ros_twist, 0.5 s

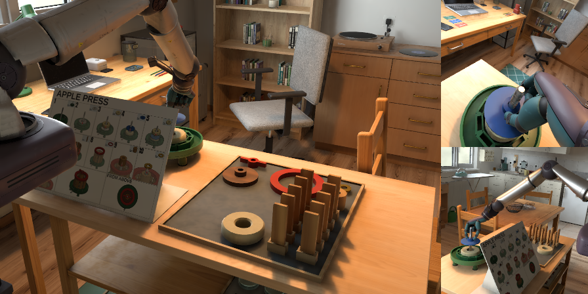R 732 75 155, -8 35 -93, 96 27 2, 16, tips 15 26 124, 15 69 126, 7 45 63, -11 42 56, -22 42 51. Base. Camera -425 -663 651, 82 39 -41, 43 -90 1

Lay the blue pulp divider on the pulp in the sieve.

twist: {linear: {x: -0.002, y: 0.000, z: -0.061}, angular: {x: 0.00, y: 0.00, z: 0.00}}
gripper: {position: 0.001}
thumb: {thumb_x: 0.000, thumb_y: 0.000, thumb_z: 0.000}
index: {index_x: 0.000, index_y: 0.000, index_z: 0.000}
middle: {middle_x: 0.000, middle_y: 0.000, middle_z: 0.000}
ring: {ring_x: 0.000, ring_y: 0.000, ring_z: 0.000}
little: {little_x: 0.000, little_y: 0.000, little_z: 0.000}
cmd_vel: {linear: {x: 0.000, y: 0.000}, angular: {z: 0.000}}
